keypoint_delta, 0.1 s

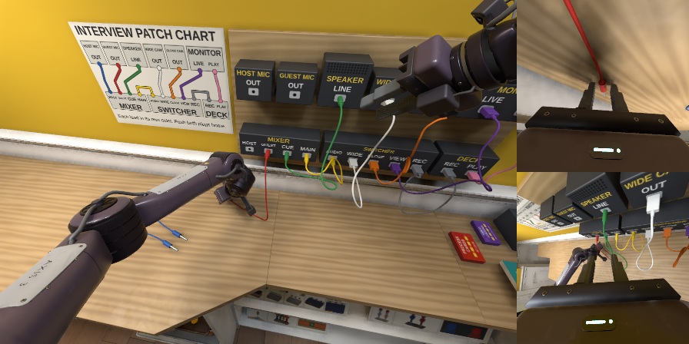R 205 191 358, -44 71 55, 86 52 2, 30. L -114 634 526, -31 84 45, -83 0 -56, 28. Base. Head -2 44. Camera 654, 0 70 72, 100 0 0

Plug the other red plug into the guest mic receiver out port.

R500500500 L500503500 B500500500
